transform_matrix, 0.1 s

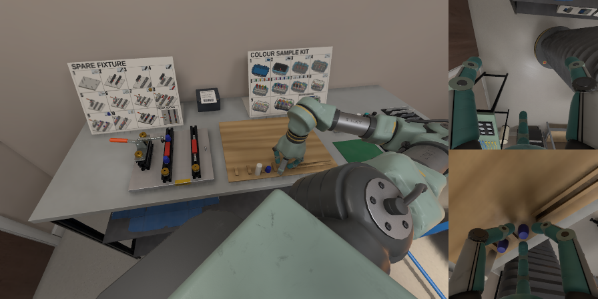R 206 -470 31, 0 0 -100, -97 23 0, 34, tips 0 -25 146, 22 12 146, -22 13 147. L 307 332 324, 0 0 -100, 0 -100 0, 142, tips 0 82 147, 71 -41 147, -71 -41 147. Base. Head -43 49. Camera 80 -54 552, 48 -45 -75, -68 -74 0
right matrix: -0.227 -0.974 0.002 0.206 -0.974 0.227 0.001 -0.470 -0.001 -0.001 -1.000 0.031; gripper: 0.034; thumb: 0.000 -0.025 0.146; index: 0.022 0.012 0.146; middle: -0.022 0.013 0.147
left matrix: 1.000 0.003 -0.001 0.307 0.002 -1.000 -0.001 0.332 -0.001 0.001 -1.000 0.324; gripper: 0.142; thumb: 0.000 0.082 0.147; index: 0.071 -0.041 0.147; middle: -0.071 -0.041 0.147
base: 0.000 0.000 0.000
head: -0.744 0.851

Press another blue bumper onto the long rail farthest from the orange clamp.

right matrix: -0.226 -0.974 0.002 0.206 -0.974 0.226 0.001 -0.470 -0.001 -0.002 -1.000 0.031; middle: -0.022 0.012 0.147
left matrix: 1.000 0.002 0.000 0.307 0.002 -1.000 -0.002 0.332 0.000 0.002 -1.000 0.324
